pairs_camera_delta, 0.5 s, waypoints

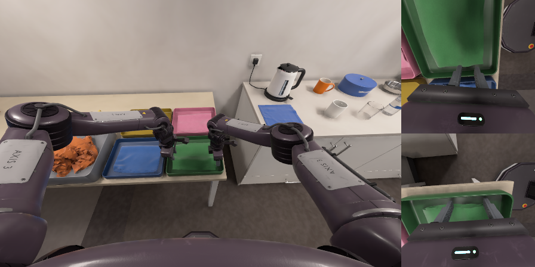R 94 140 822, 9 62 78, 6 78 -63, 72. L -143 113 759, 5 58 81, -15 81 -57, 29. Base. Head 0 50. Camera 749, 0 -64 -77

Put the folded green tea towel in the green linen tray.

R: position x=+0 y=+4 z=+6 | L: position x=+0 y=+0 z=+0 | base forward=+0 left=+0 turn_left=+0.0
